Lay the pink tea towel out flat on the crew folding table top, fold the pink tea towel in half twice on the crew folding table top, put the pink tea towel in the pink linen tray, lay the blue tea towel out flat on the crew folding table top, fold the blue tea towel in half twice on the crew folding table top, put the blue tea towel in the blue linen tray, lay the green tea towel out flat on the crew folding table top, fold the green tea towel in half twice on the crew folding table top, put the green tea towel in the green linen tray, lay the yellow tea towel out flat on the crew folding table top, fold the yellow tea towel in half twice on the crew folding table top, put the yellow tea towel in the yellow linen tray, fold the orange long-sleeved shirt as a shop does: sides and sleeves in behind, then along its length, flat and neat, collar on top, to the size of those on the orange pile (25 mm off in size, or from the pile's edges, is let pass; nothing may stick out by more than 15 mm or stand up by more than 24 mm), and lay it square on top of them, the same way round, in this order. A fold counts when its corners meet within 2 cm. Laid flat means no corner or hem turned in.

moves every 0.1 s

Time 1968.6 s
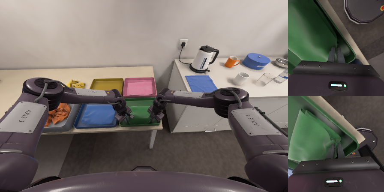C550 R516682344483598499571512430009e577572306 L467681343509600501436507424007e418562306 E500550

hold
hold
L500499499
R500499498500500500506 L500499499500500500506
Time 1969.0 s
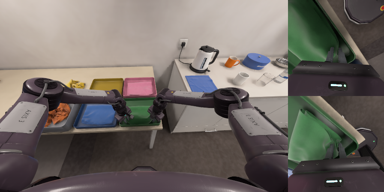C550 R516682344483598499571512430016e577572305 L467682342509600501436507424014e418562306 E500550

R501499498 L499499498
R503499497 L498499498
R505499496 L497499497
R505499495 L497499496
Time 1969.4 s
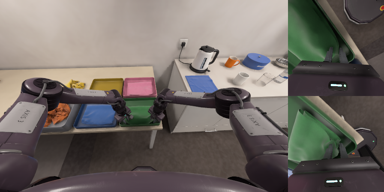C550 R517682343483598499571512430022e578572305 L466682342509600501436507424020e417561305 E500550

R505498496 L497498496
R505496496 L497496497
R504490497 L497491497
R503485497 L498485497
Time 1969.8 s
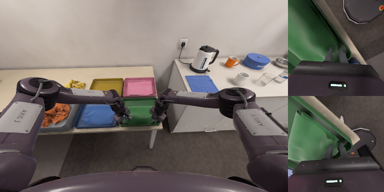C550 R519680342483598499571512430022e581570305 L465681341509600501436507424020e415560305 E500550

R502482497 L498482497
R501480497 L498480498
R502480498 L499480498
R502483499e503489502 L499481498
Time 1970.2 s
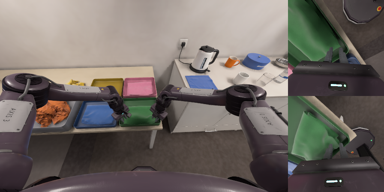C550 R519672342483598499571512430022e585566304 L464673340509600501436507424020e411555304 E500550

R501487499 L500487498e501492502
R501492499 L499492499
R501496499
hold
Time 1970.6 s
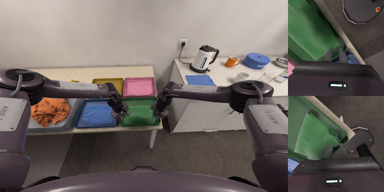C550 R520667342483598499570512430022e586563305 L464667340509600501436507424020e410551304 E500550

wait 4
L500499500
hold
hold
hold
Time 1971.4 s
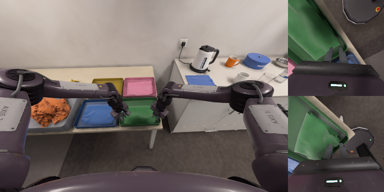C550 R520667342483598499571512430022e586563305 L464667340509600501436507424020e411552304 E500550

R500499499500502499500
R500499499500505499504
R500500501500509499500
R501501502499513498508
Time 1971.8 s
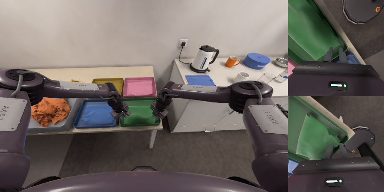C550 R520667342484599500565511425026e586563305 L464667340509600501436507424020e411551304 E500550

R501501503498515498500
R501501503498517498504
R502501504499517497500
R501501504499517497504
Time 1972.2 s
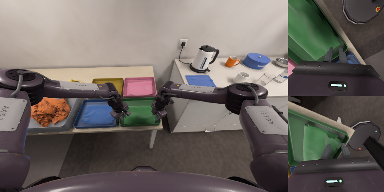C550 R520668344488599501545506411034e584565305 L464667340509600501436507424020e410552304 E500550

R502501503498517498500
R502501503498517498504
R501500504499517498500
R500500503499516497504
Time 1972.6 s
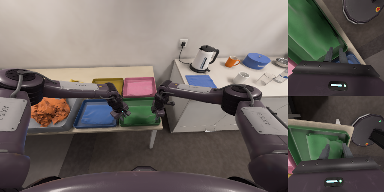C550 R521669346491600501520503402042e582568305 L464667340509600501436507424020e410551304 E500550

R501501503499516497500
R502501503498517498503
R501501503498516498500
R500501502499514498500
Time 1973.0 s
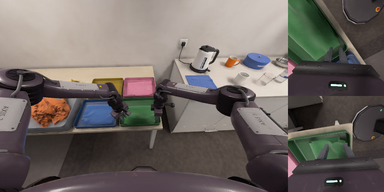C550 R521669348495600500496500400049e578570306 L464667340509600501436507424020e411551304 E500550

R501501500499511498500
R501500500500507499500
hold
R501499499500500500504
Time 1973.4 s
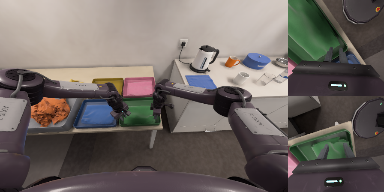C550 R522670348497600500484500401049e577571306 L464667340509600501436507424020e411551304 E500550

hold
R500499499500500500500
hold
hold
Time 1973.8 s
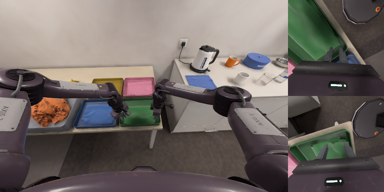C550 R522670348497600500485499401053e577571306 L464667340509600501436507424020e411551304 E500550

R501499499500500500497
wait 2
R500500499500501500500
R500500499499503500505e494498502
R500501499499506499505
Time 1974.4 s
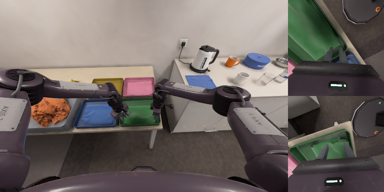C550 R522670349497600499481498402050e576570306 L464667340509600501436507424020e410552304 E500550

R501502500498508499509
R500505499497509499500
R500505499498508499500
R501507499499505499500
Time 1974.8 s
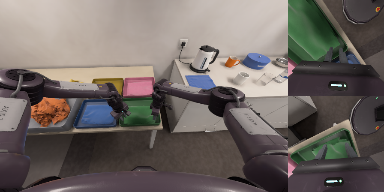C550 R522672349498600496469496405059e573572306 L464667340509600501436507424020e411552304 E500550

R501510499499503499500
R501512498
R501512498
R500511499
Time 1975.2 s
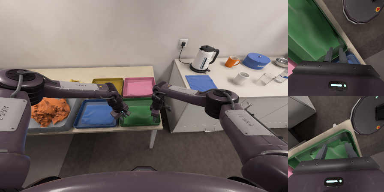C550 R522678349499600495468495406059e570574306 L464667340509600501436507424020e411552304 E500550

R500511499
R501509499
R500507499
R500506499
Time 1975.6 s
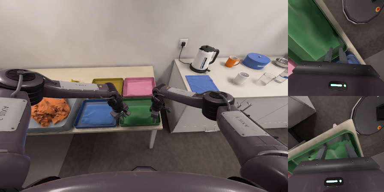C550 R522682349499600495468495405059e568577306 L464667340509600501436507424020e411552304 E500550

R500505498
R501503498
R501503498
L501499499
